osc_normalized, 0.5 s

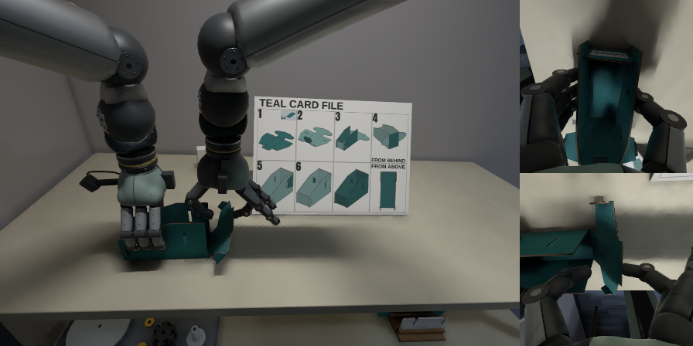R 514 85 81, 0 3 -100, -20 -98 -3, 36, tips 0 -28 129, 23 103 129, 0 25 130, -23 103 129. L 542 221 55, -1 0 -100, 98 -19 -1, 59, tips 0 38 144, 23 -38 147, 0 -38 147, -23 -39 147. Base. Camera 149 141 409, 81 -28 -52, -30 -95 6

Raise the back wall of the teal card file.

[0.003, 0.020, 0.020, 0.000, 0.000, 0.000, 0.45, 0.000, 0.000, 0.000, 0.000, 0.000, 0.000, 0.000, 0.008, 0.000, 0.000, 0.000, 0.000, 0.000, 0.001, -0.003, 0.000, 0.000, 0.000, 0.30, 0.000, 0.000, 0.000, 0.000, 0.000, 0.000, 0.000, 0.000, 0.000, 0.000, 0.000, 0.000, 0.000, 0.000, 0.000]
